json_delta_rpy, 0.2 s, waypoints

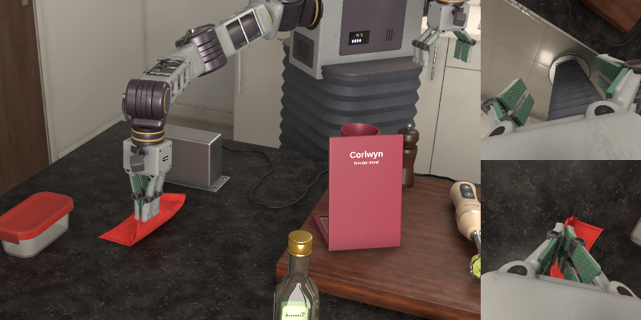R 566 -801 78, 6 -6 -100, -75 -66 0, 2. L 430 -6 270, 0 0 -100, 0 -100 0, 112. Camera 1790 -1123 761, -84 36 -41, 39 92 2

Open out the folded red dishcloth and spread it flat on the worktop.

{"right": {"position": {"x": 23.9, "y": 19.4, "z": -20.3}, "rotation": {"roll": -0.5, "pitch": -1.2, "yaw": 1.5}, "grip": 0.00}, "left": {"position": {"x": -0.4, "y": -0.1, "z": 0.1}, "rotation": {"roll": -0.1, "pitch": -0.1, "yaw": 0.0}}}
